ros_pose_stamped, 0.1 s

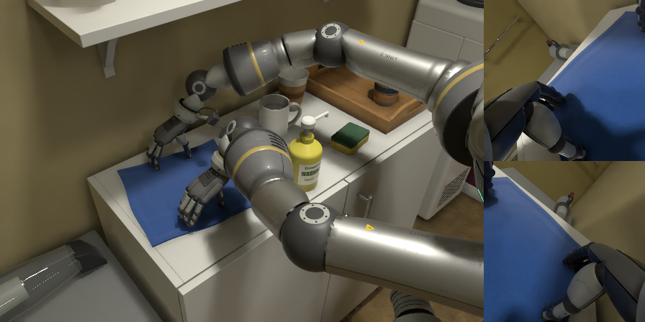R 812 -306 19, 0 0 -100, 83 55 0, 70, tips 13 -2 105, 18 81 106, 3 81 105, -10 82 102, -24 82 89. L 709 -148 19, 0 0 -100, -83 -55 0, 70, tips 13 2 105, 18 -80 105, 3 -81 105, -10 -82 102, -24 -81 89. Camera 557 488 696, 8 -76 -64, -100 -10 -1
right_pose: {position: {x: 0.8122, y: -0.3057, z: 0.0191}, orientation: {x: -0.473, y: -0.881, z: -0.001, w: 0.003}}
right_gripper: {position: 0.0704}
right_thumb: {thumb_x: 0.0126, thumb_y: -0.0022, thumb_z: 0.1046}
right_index: {index_x: 0.0177, index_y: 0.0809, index_z: 0.1055}
right_middle: {middle_x: 0.0034, middle_y: 0.0807, middle_z: 0.1052}
right_ring: {ring_x: -0.0104, ring_y: 0.0815, ring_z: 0.1022}
right_little: {little_x: -0.0237, little_y: 0.0816, little_z: 0.0891}
left_pose: {position: {x: 0.7086, y: -0.1476, z: 0.0187}, orientation: {x: 0.881, y: -0.473, z: 0.001, w: 0.000}}
left_gripper: {position: 0.0699}
left_thumb: {thumb_x: 0.0127, thumb_y: 0.0017, thumb_z: 0.1046}
left_index: {index_x: 0.0176, index_y: -0.0804, index_z: 0.1050}
left_middle: {middle_x: 0.0034, middle_y: -0.0811, middle_z: 0.1052}
left_ring: {ring_x: -0.0104, ring_y: -0.0817, ring_z: 0.1022}
left_little: {little_x: -0.0235, little_y: -0.0814, little_z: 0.0892}

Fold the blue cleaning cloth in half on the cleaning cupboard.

right_pose: {position: {x: 0.8122, y: -0.3058, z: 0.0161}, orientation: {x: -0.473, y: -0.881, z: -0.001, w: 0.003}}
right_thumb: {thumb_x: 0.0127, thumb_y: -0.0025, thumb_z: 0.1046}
right_index: {index_x: 0.0176, index_y: 0.0803, index_z: 0.1050}
right_middle: {middle_x: 0.0034, middle_y: 0.0814, middle_z: 0.1052}
right_ring: {ring_x: -0.0105, ring_y: 0.0814, ring_z: 0.1023}
right_little: {little_x: -0.0237, little_y: 0.0816, little_z: 0.0894}
left_pose: {position: {x: 0.7096, y: -0.1476, z: 0.0157}, orientation: {x: 0.881, y: -0.473, z: 0.001, w: 0.000}}
left_gripper: {position: 0.0702}
left_thumb: {thumb_x: 0.0128, thumb_y: 0.0021, thumb_z: 0.1045}
left_index: {index_x: 0.0176, index_y: -0.0806, index_z: 0.1050}
left_middle: {middle_x: 0.0034, middle_y: -0.0817, middle_z: 0.1052}
left_ring: {ring_x: -0.0105, ring_y: -0.0816, ring_z: 0.1022}
left_little: {little_x: -0.0236, little_y: -0.0821, little_z: 0.0894}
